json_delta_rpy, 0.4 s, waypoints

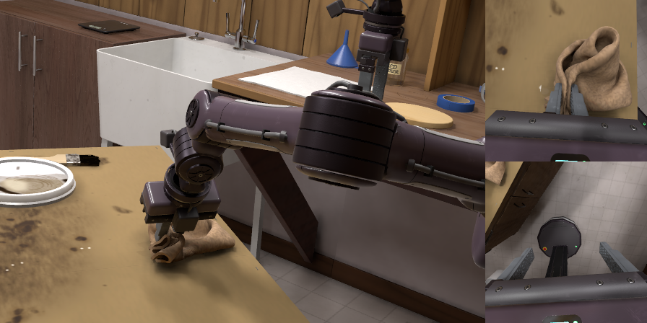R 359 -109 1165, 0 0 -100, 0 -100 0, 110. L 592 168 948, 35 -36 -87, -71 -71 0, 13. Camera 106 1173 1492, 33 -88 -34, -92 -38 11

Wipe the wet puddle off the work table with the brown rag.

{"right": {"position": {"x": 0.3, "y": -0.1, "z": 0.0}, "rotation": {"roll": 0.1, "pitch": 0.0, "yaw": 0.0}}, "left": {"position": {"x": 22.5, "y": -24.2, "z": -2.4}, "rotation": {"roll": -0.1, "pitch": -0.1, "yaw": 0.1}, "grip": 0.06}}
